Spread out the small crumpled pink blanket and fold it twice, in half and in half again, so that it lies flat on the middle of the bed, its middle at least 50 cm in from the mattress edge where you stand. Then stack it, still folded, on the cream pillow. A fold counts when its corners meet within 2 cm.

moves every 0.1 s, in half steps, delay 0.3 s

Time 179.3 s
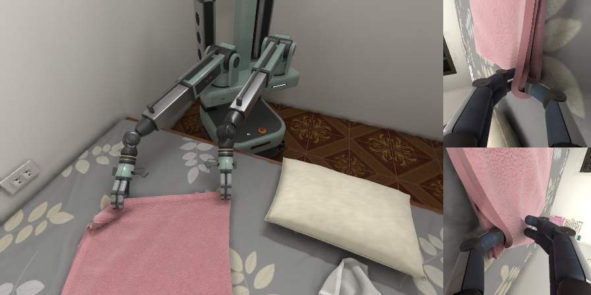C547 R405680347494550414511414450021t500481645i512520646m488518647e423645420 L500684360500560420500580560000t500511646i512494647m488493647e511644431

R498466502500492510500t500505500i500496500m500495500
Rt500505500i500496500m500495500
R500488502500498502500t500505500i500496500m500495500
Rt500506500i500496500m500495500
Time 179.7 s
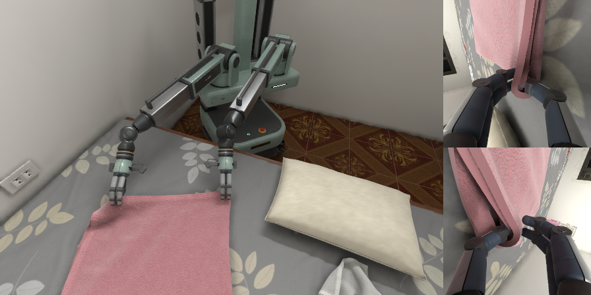C547 R405674347496550413520416450011t500486646i512516646m488513647e422640420 L500684360500560420500580560000t500511646i512494647m488493647e511644431

Rt500506499i500501500m500494499
Rt500505499m500493499
Rt500502499m500492499
Rt500506498i500497499m500495498
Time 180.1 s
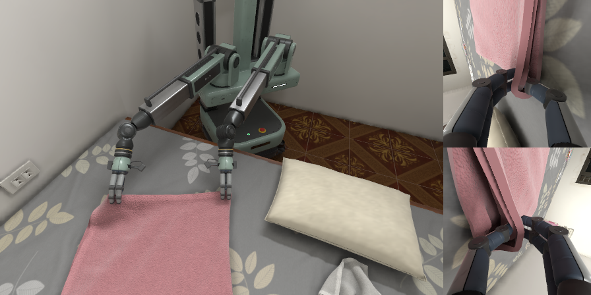C547 R405671347496550414523416450004t500490647i512512647m488509648e421638420 L500684360500560420500580560000t500511646i512494647m488493647e511644431

Rt500510496i500493498m500493496
Rt500514494i500491497m500491495
Ri500492497m500490495
hold
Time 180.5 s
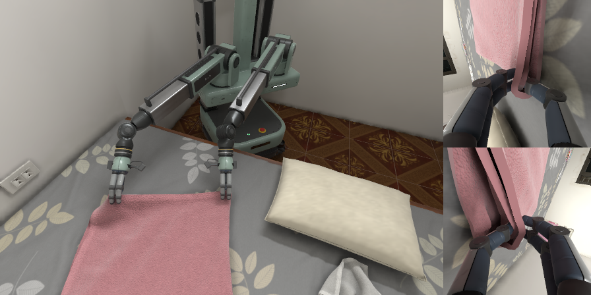C547 R405671347496550413523416451004t500490647i512514647m488508649e421638420 L500684360500560420500580560000t500511646i512494647m488493647e511644431

hold
Rt500512494
hold
hold
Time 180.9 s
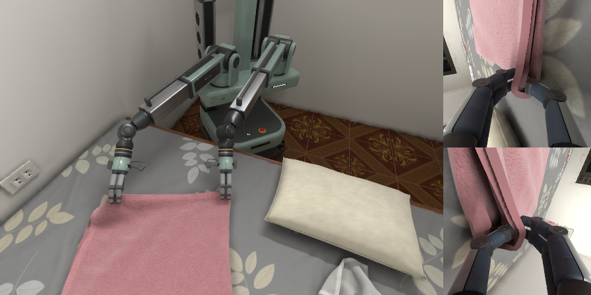C547 R405671347496550413522416451001t500492647i512511646m488509648e421638420 L500684360500560420500580560000t500511646i512494647m488493647e511644431

R502494498500496506500
R502490496499490516500
R504486494499482530500
R506482494498476544500
R506478494499472552500
R506476492499470556500
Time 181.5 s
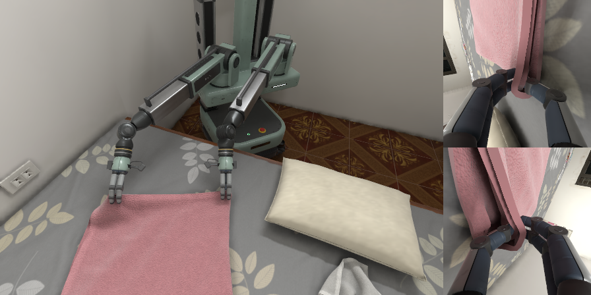C547 R405671347497550413526417451001t500492646i512511646m488509648e421638420 L500684360500560420500580560000t500511646i512494647m488493647e511644431

R506476492499470556500
R506478492499470554500
R506482494500476544500
R506486496500482532500
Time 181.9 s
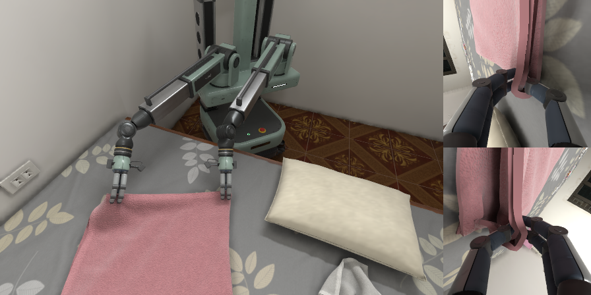C547 R406668345496548412559431459000t500492646i512511646m488508647e422636419 L500684360500560420500580560000t500511646i512494647m488493647e511644431

R504490498
hold
hold
R500496500500500502500
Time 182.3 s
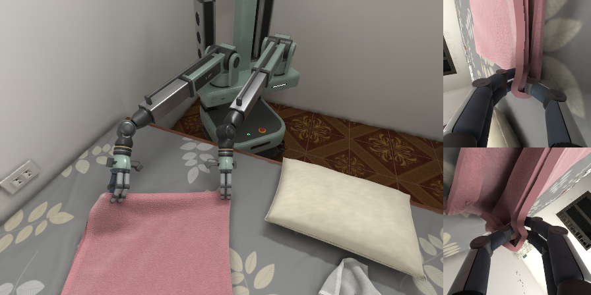C547 R406665344497547412580448469000t500492646i512511646m488508647e423634419 L500684360500560420500580560000t500511646i512494647m488493647e511644431

hold
hold
hold
R500500502500496506500
R500502502501490514500
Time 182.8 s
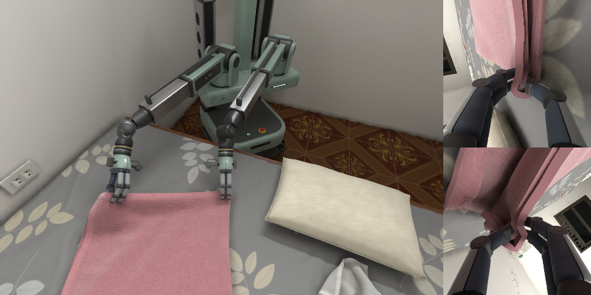C547 R406665344496547412581449470000t500492646i512511646m488508647e423634419 L500684360500560420500580560000t500511646i512494647m488493647e511644431

R500506504499484528500
R500510506500476540500
R498512506500472546500
R498512506500470550500
R498510506500472550500
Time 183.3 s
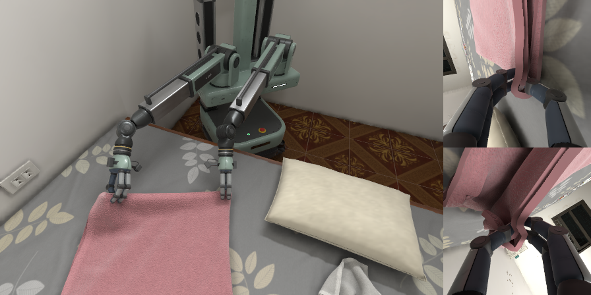C547 R406666345497547412587458475000t500492646i512511646m488508647e422635419 L500684360500560420500580560000t500511646i512494647m488493647e511644431

R498510508500472548500
R498508506502478538500
R498506504501486526500
hold
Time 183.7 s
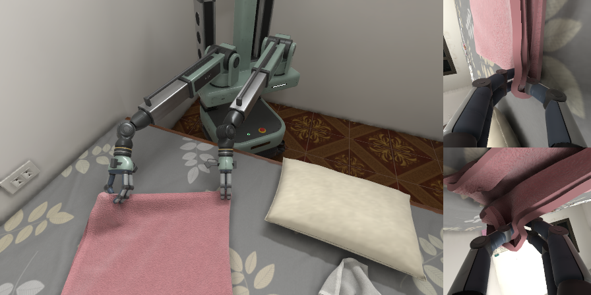C547 R406668345499546411598482490000t500493646i512512646m488508647e421637420 L500684360500560420500580560000t500511646i512494647m488493647e511644431

hold
hold
hold
R498496500500504492500t500509496i500493498m500492497
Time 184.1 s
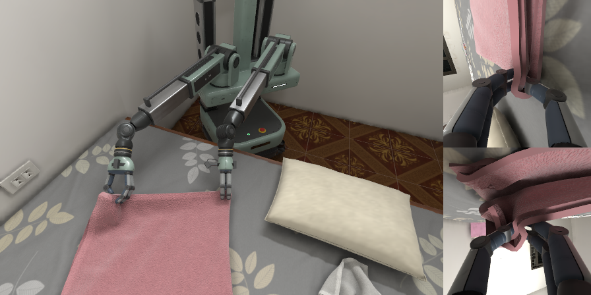C547 R406670346500547412600500500000t500493646i512512646m488508647e421638420 L500684360500560420500580560000t500511646i512494647m488493647e511644431

R498498500499510480500t500508497i500494499m500493498
R494500502498522462500t500507497i500495499m500494498
R494502502497532446500t500506498
R492500502497538436500i500496499m500494498
R492500500495542432500t500505498m500495498
